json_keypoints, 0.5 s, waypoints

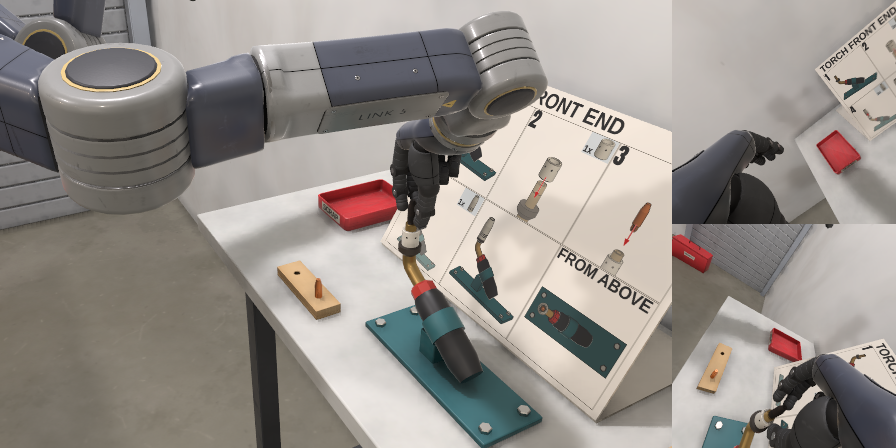R 591 -334 174, 2 8 -100, 25 96 8, 22, tips 15 28 124, 24 66 126, 6 65 126, -10 41 65, -22 39 59. L 520 31 359, 0 0 -100, -100 0 0, 96, tips 15 12 123, 21 -106 124, 4 -106 125, -13 -107 122, -28 -104 102. Base. Camera 206 -890 524, 40 78 -48, 89 -45 0
{"right": {"points": [588.6, -343.5, 293.1, 585.8, -354.3, 171.7, 596.6, -313.3, 175.3], "thumb": [14.7, 28.0, 124.1], "index": [23.9, 65.9, 125.8], "middle": [6.0, 65.0, 125.5], "ring": [-9.9, 40.6, 65.4], "little": [-21.5, 39.4, 59.3]}, "left": {"points": [520.4, 31.1, 479.4, 462.0, 31.3, 359.6, 578.0, 31.3, 359.3], "thumb": [15.0, 12.0, 123.1], "index": [21.1, -105.7, 124.2], "middle": [4.0, -106.2, 125.3], "ring": [-12.5, -106.9, 121.5], "little": [-28.1, -104.4, 102.2]}, "base": [0.0, 0.0, 0.000]}

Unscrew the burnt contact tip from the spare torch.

{"right": {"points": [582.1, -339.7, 292.7, 574.2, -346.8, 171.3, 605.3, -318.0, 175.1], "thumb": [14.8, 27.8, 124.1], "index": [23.9, 66.3, 125.3], "middle": [6.0, 65.2, 125.6], "little": [-21.3, 39.4, 59.1]}, "left": {"points": [520.0, 30.8, 479.6, 461.7, 31.1, 359.8, 577.7, 31.1, 359.5]}}
